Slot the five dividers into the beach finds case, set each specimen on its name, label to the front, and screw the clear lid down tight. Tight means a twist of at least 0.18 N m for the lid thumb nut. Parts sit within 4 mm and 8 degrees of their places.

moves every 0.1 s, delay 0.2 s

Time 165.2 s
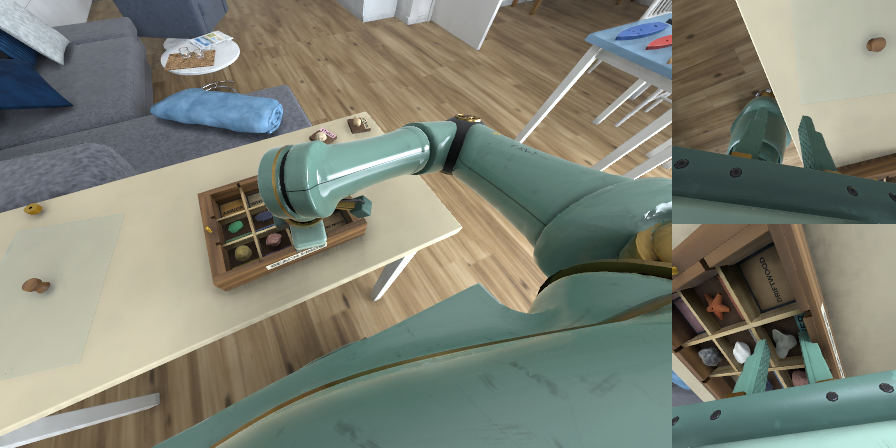C560 R488600304488596527522529407034e555565323 L387566235501600500516500599036e379541169

R500481500
R500487500
hold
R501499500
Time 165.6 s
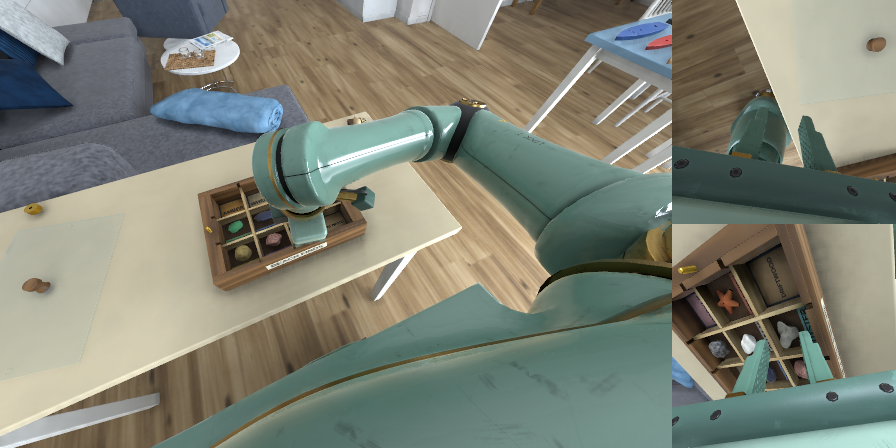C560 R488593304488596527522529407035e553558326 L387566235501600500516500599036e379541169

hold
R501497500500501500500 L498500499
R507488503499505499500 L487503496500496500500
R515478507498510499500 L474506493500492500508e505500489
R530474515497515499500 L459509490500489500500
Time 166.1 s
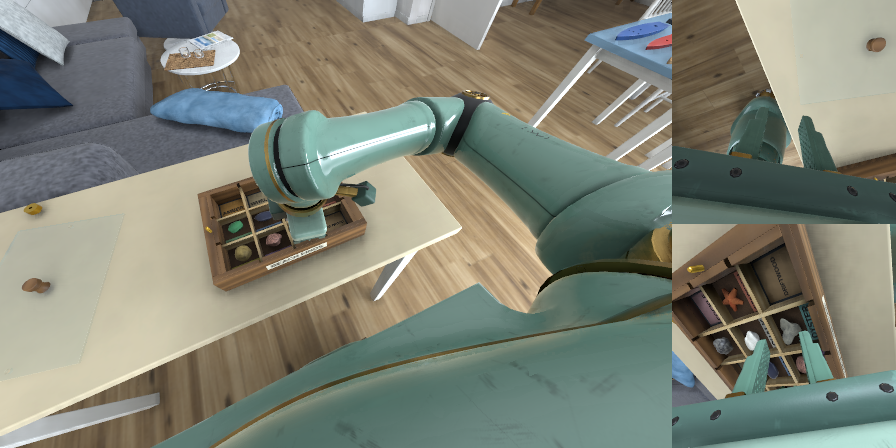C560 R488592304489596526521528406035e554555327 L386567235501600500516500599036e380541168

R544475522495519499500 L448511488500486501500
R554480525494522498500e560477500 L442512487500484501500e505490491
R559484525494523498500e563483492 L440513486500484501500e502489496
R561486523495523499500 L438514485500484501500e498494503
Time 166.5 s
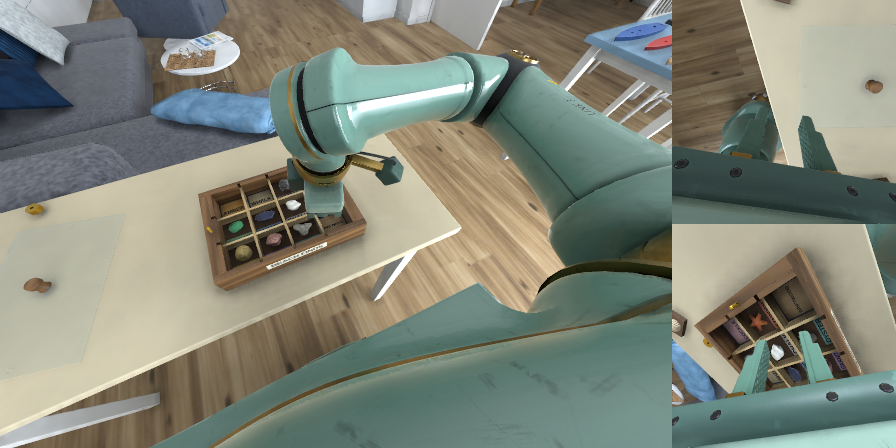C560 R502582311495597523499523403035e572543329 L367571232501600500498500600036e382540164

R562487519495523500500 L438514486500483501500e494498509
R564489514494523500500 L439515486499483502500
R565489510494523500500 L439515486499484502500
R565489506494523501500 L441518487500484502500
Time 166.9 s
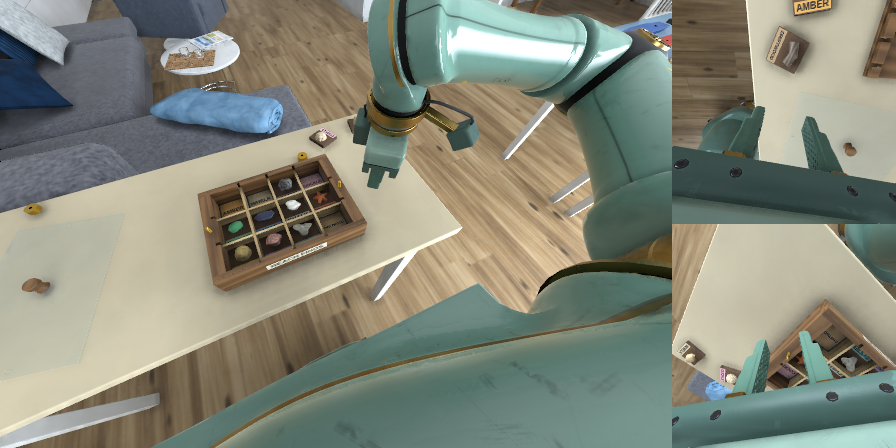C560 R528576320501599515467515407035e600538319 L342577226502600501474500597044e380538167

R564489501494523501500 L446521488500485501500
R563489497495522501500 L458523490500487502500
R560490495495521501500 L469523493500489502500
R552491494496518502500 L481522495500492502500
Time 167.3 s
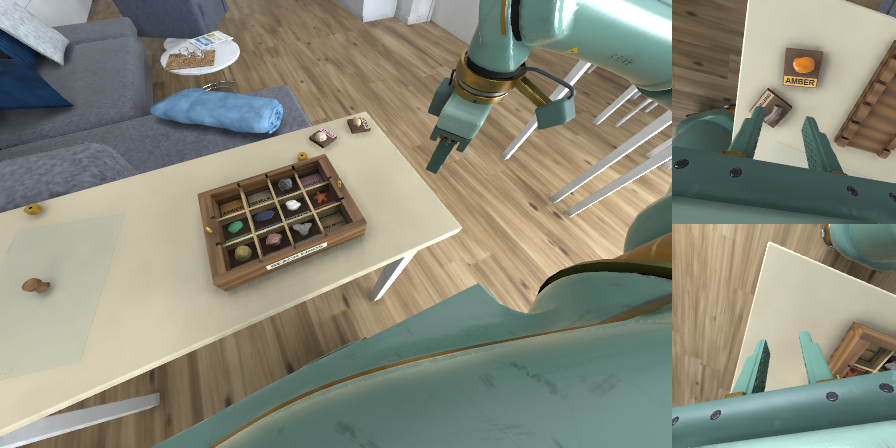C560 R555571321502600507438507422035e624534297 L318585221502600500453501588044e375535178

R542493495497515501500 L489519498500494502500
R532495496497512501500 L495512500
R524496497498508501500
R514498498499505500500
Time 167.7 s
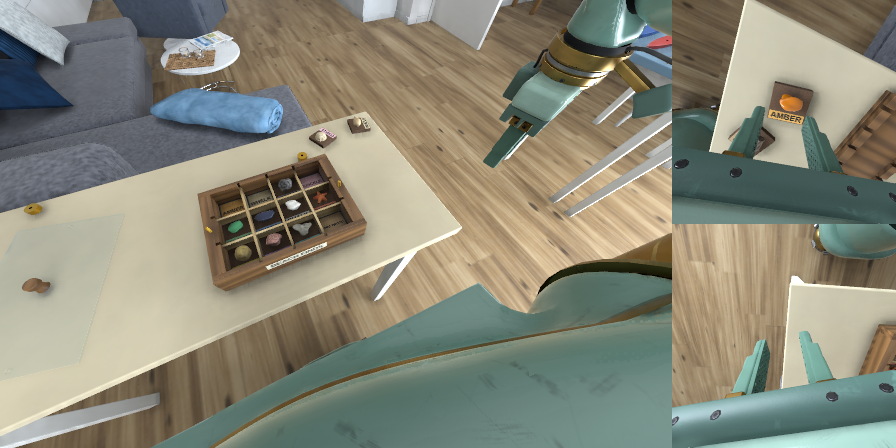C560 R575567319500600501420501439035e633532279 L311594219501600500443500582044e374536182

L500499500500500500500
hold
hold
hold
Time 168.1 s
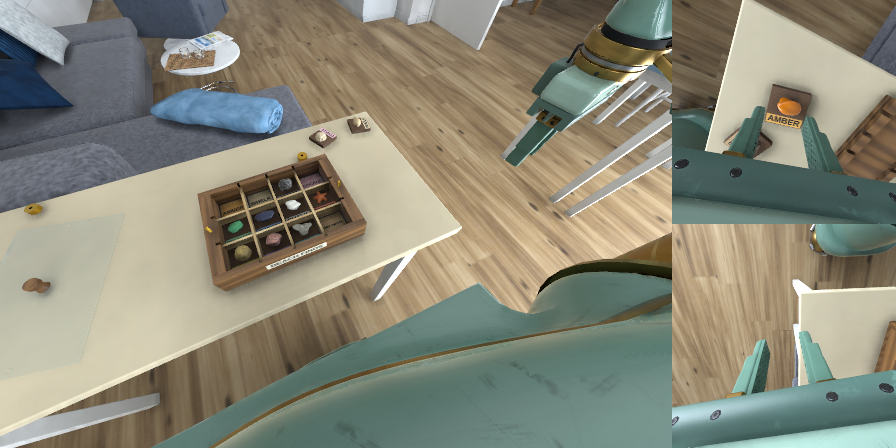C560 R580566318500600500417500444035e635532276 L311595219500600500443500582044e374536183

R501499499
L499505500500501500500
L496515501500502500500
L495520502500502500500
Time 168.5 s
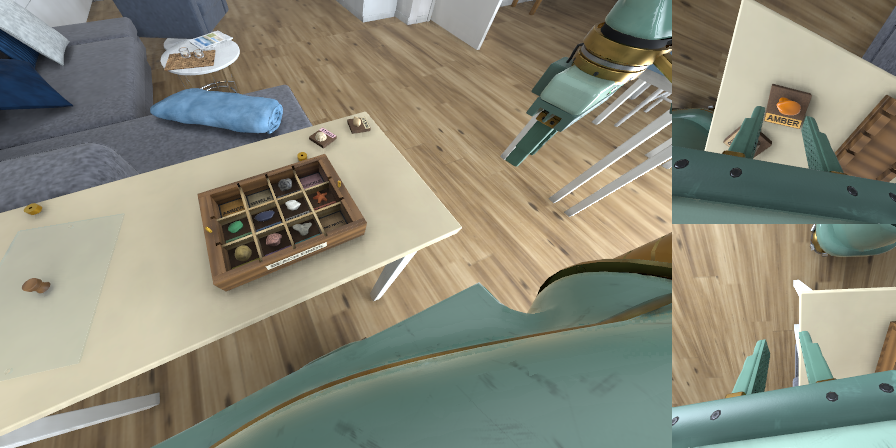C560 R580566318500600500417500444035e635532276 L311596220500600500444500583044e374536183

L497519501
L500516500
L501512499
L500507500
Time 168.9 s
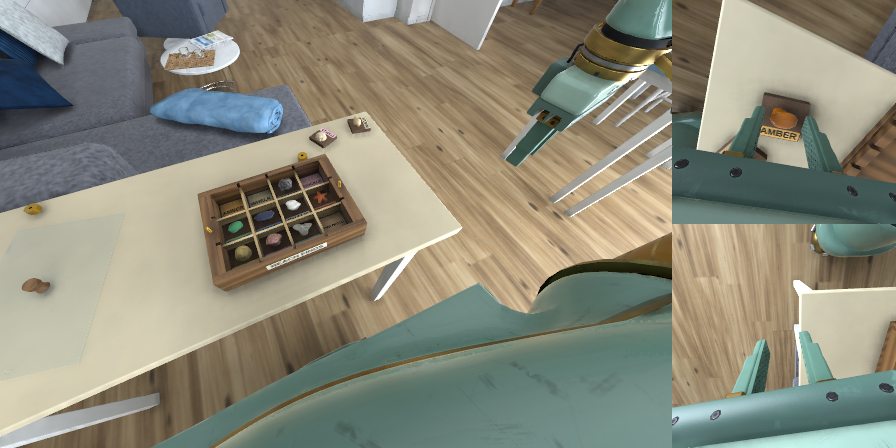C560 R580566318500600500417500444035e635532276 L310604220501600500445500584044e373537186

R500500500 L500503500
hold
hold
L500501500500500500460
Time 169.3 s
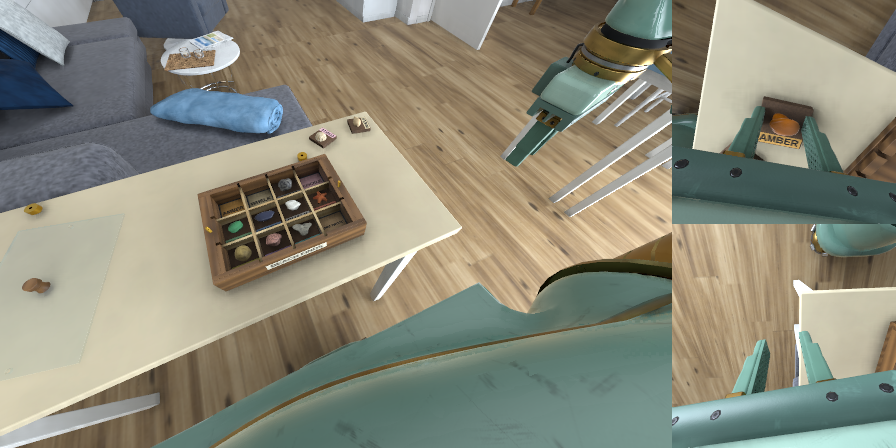C560 R580566318500600500417500444035e634532276 L310606220500600501445500584044e373538186

L500501500500501500460
L500501500500501500469
L500501500500500500500
L500500500
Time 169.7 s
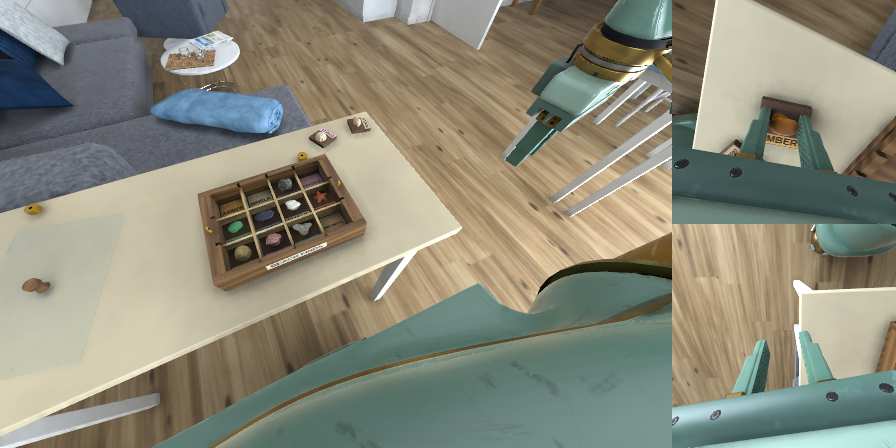C560 R580566318500600500417500444035e634532276 L310606220500600500446500584031e373538186

L500496500
L500490500
L500481500
L501477500
L501483499
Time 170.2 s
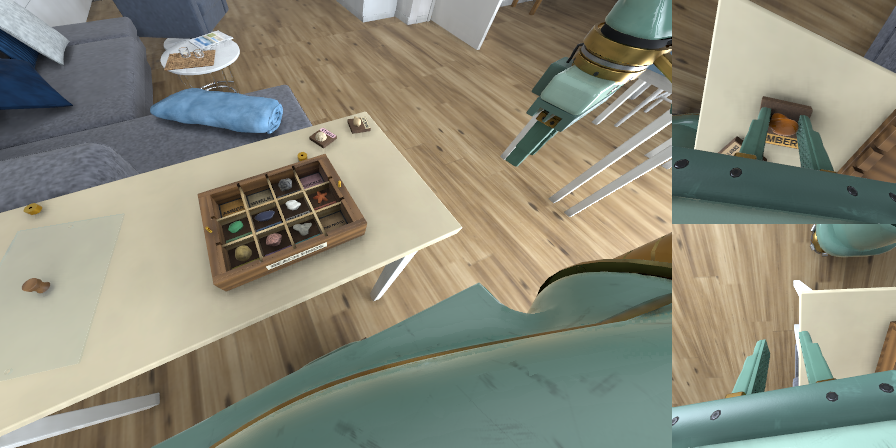C560 R580566318500600500417500444035e635532276 L310602220500600501446500584031e373537185

hold
hold
hold
L505485504500504500500
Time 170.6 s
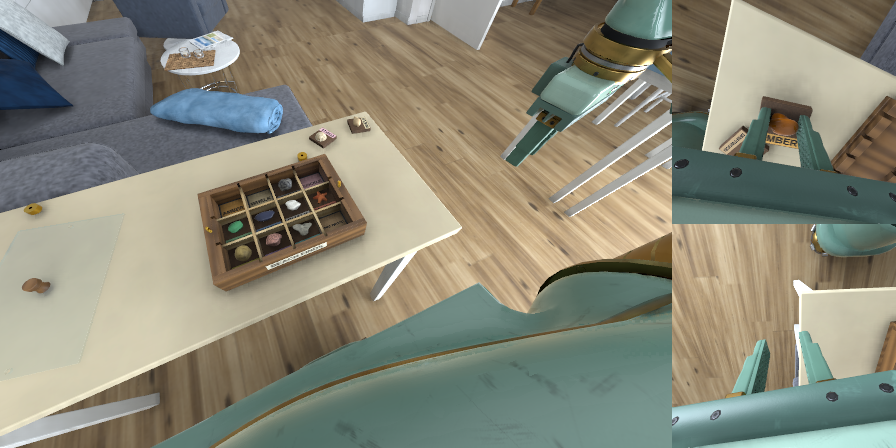C560 R580566318500600500417500444035e635532276 L310597220500600500446500584031e373536184

L512471509500509500500
L526468520500513500500
L539475529500516499500
L548484537500519499500
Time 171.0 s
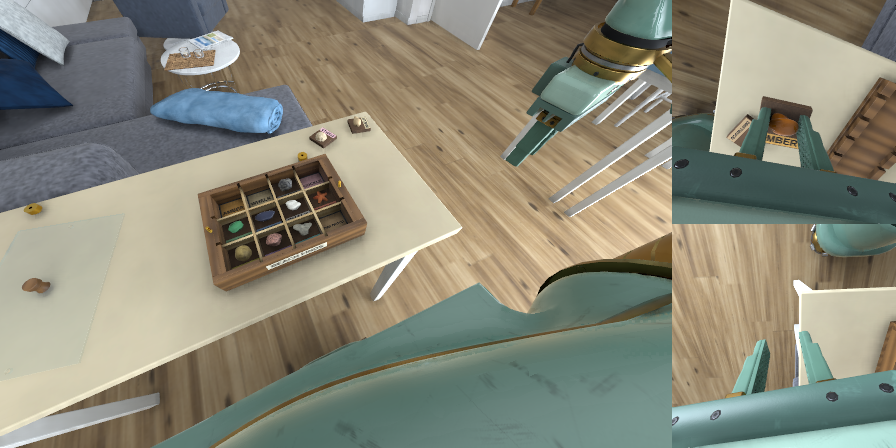C560 R580566318500600500417500444035e635532276 L315588224500600501455499589031e374535181

L553492540500519499500
L555497540500519499500
L555499540500519499500
L554500541500519499500
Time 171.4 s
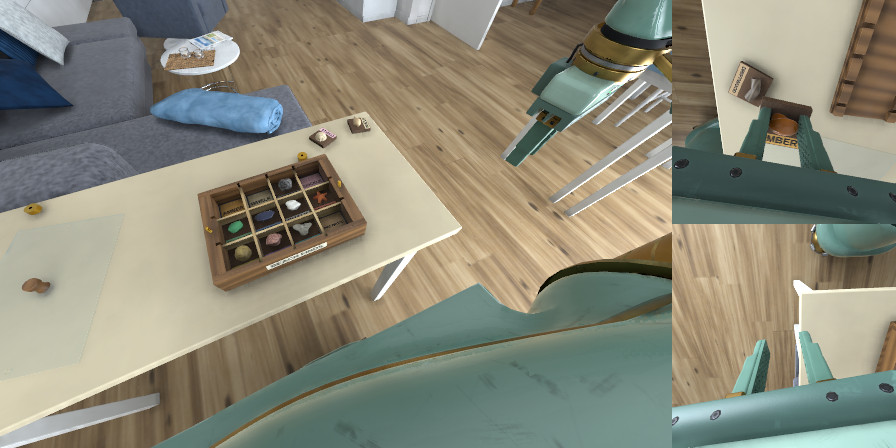C560 R580566318500600500417500444035e635532276 L336584240499600500481500598031e375535178

L555500541500519499500
Re499500500 L555500541500520499500e494493523
L555500541501520499500e492491529
L555499541501519499500e494491534
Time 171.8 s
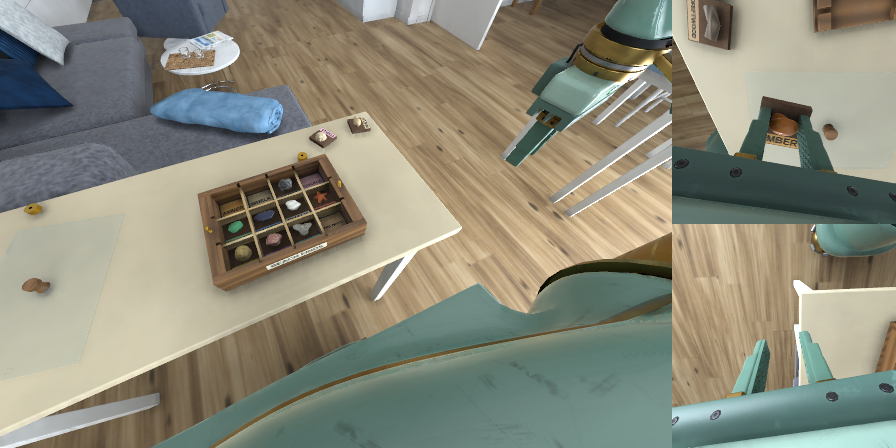C560 R580567318500600500417500444035e635532276 L359584257499600499509501600031e373534185

L555500541500519499500e495492540
L555500541500519499500
L555500541500519499500
L555500541500520499500
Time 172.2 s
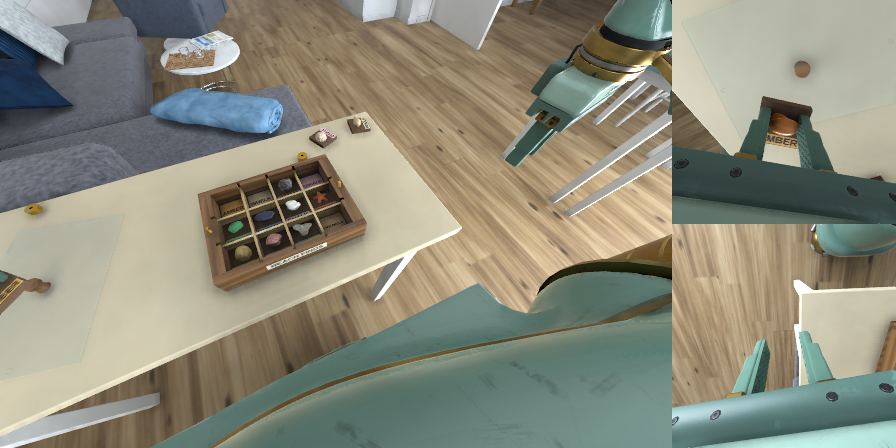C560 R580567318500600500417500444035e635533276 L382584274499600500536501593031e371531202

L555500541501520499500
L555500541501519499500
L555500541500519499500
L555500541500519499500
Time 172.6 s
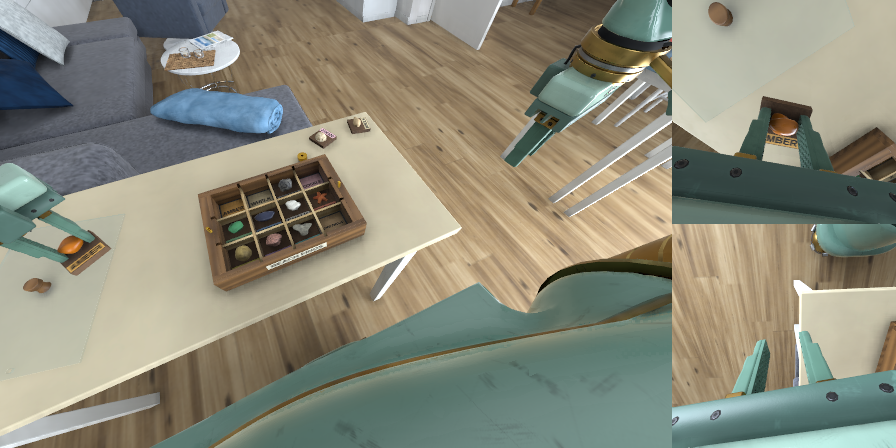C560 R580567318500600500417500444035e634533276 L405584291499600500560501580031e374528225

L555500541501519499500
L554500540501519499500
L552501539501519500500
L544503533501516500500
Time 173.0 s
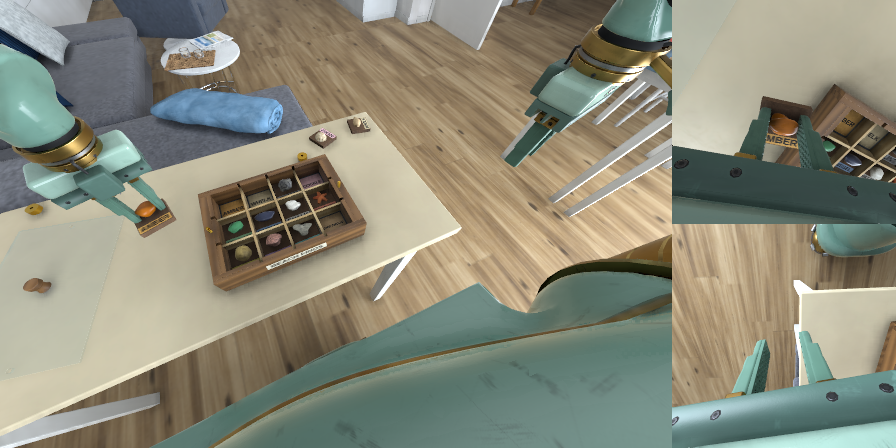C560 R580567318500600500417500444035e634533276 L427584307500600499580500560031e385527248

L536505526500513499500
L526508519500510499500
L519509513501507500500
L510506507501504500500
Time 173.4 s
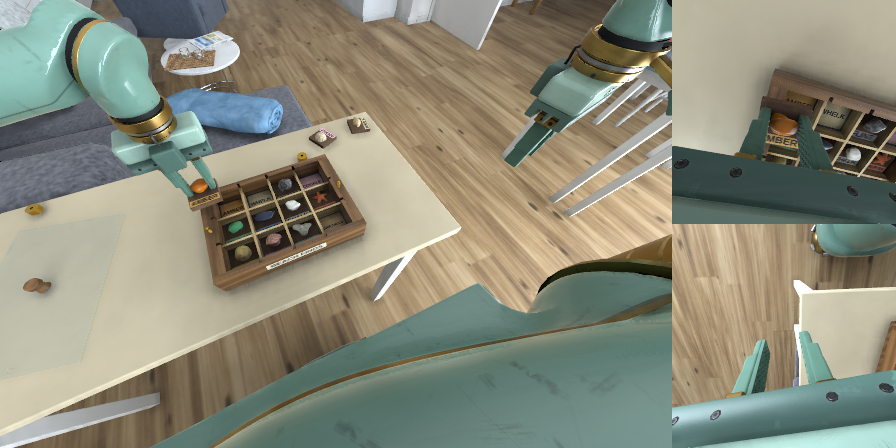C560 R580567318500600500417500444035e634533276 L443586319500600499590500543031e398527262

L504502502
hold
hold
L504508498498499495500
L507517496496499490500
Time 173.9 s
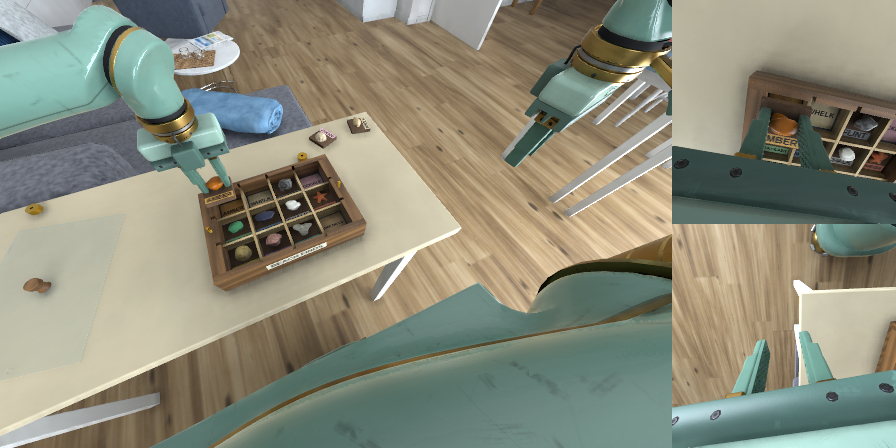C560 R580567318500600500417500444035e634533276 L446588321500600500592500540031e400528264

L505520496497499492500
L501518498
L497511500
L495504502501500501500
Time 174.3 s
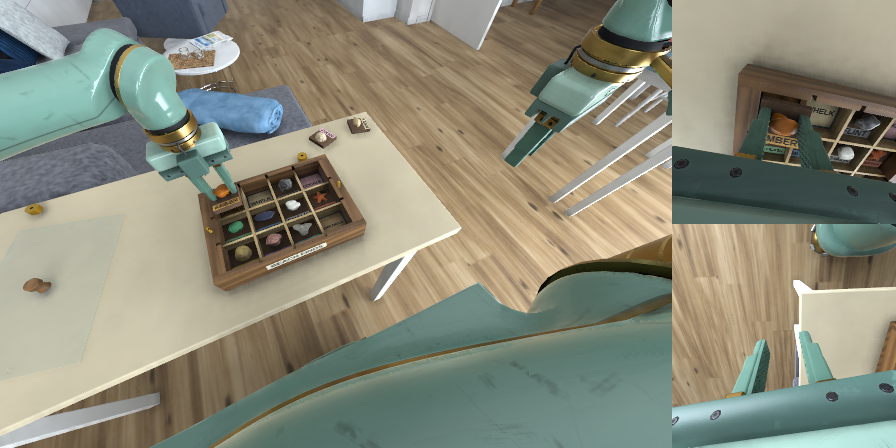C560 R580567318500600500417500444035e635533276 L448595320510599496591493541031e399535263

L496504501503500505500
L500507500504500509500
L502510499502500507500
L502512498
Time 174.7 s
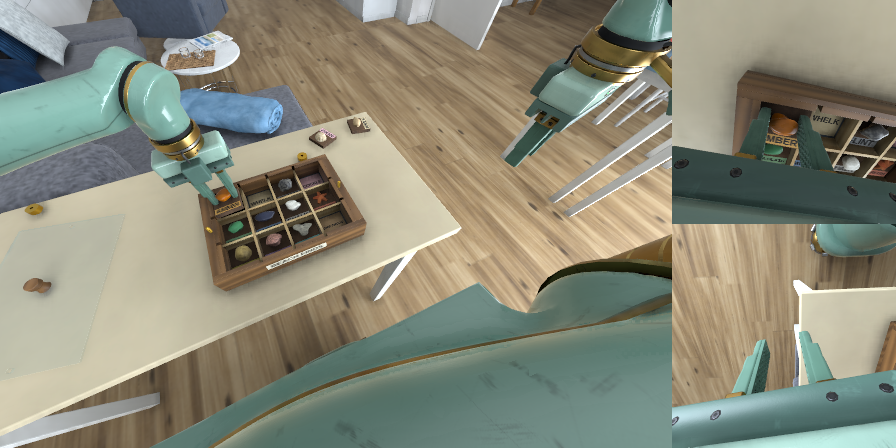C560 R580567318500600500417500444035e634533276 L446598320505600499591496541031e399535264

L501512499500500501500
L500509499
L500505500
hold
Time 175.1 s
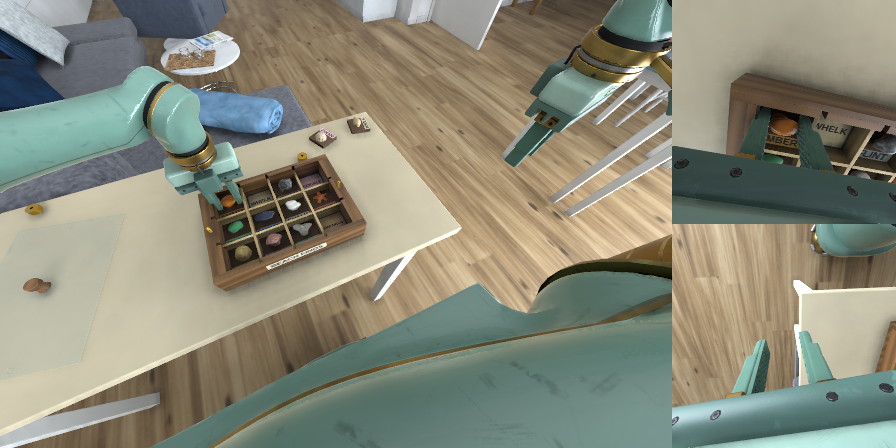C560 R580567318500600500417500444035e635533276 L447603320500600500591500541031e400537265

hold
hold
L500501499500500500514
L500501499500500500505
hold
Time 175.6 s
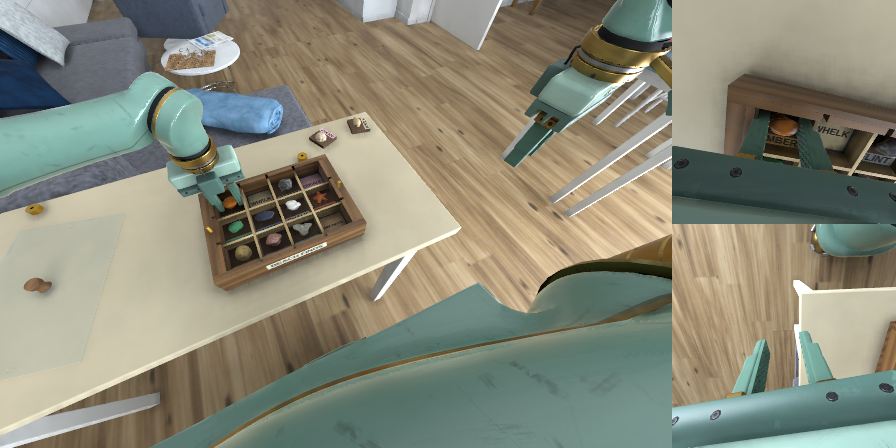C560 R580567318500600500417500444035e634533276 L447603320500600500591500541031e400537265

hold
hold
L500500500
L500496500
